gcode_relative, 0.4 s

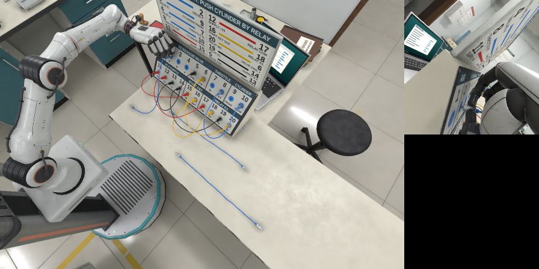R 791 12 175, -2 -58 -81, 36 -76 54, 0, tips 25 53 155, 29 80 157, 9 64 89, -14 62 79, -31 59 72. Base. Camera 399 -587 892, 24 26 -93, 65 -76 -5

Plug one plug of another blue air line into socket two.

G91 G1 X1.2 Y1.1 Z-1.1
M100 (thumb) 0.4 -5.4 3.0
M100 (index) -0.7 4.4 3.4
M100 (middle) 0.0 1.0 -2.9
M100 (ring) -0.8 0.7 -1.4
M100 (little) -0.7 1.1 -2.5
M100 (base) -0.1 -0.3 0.0
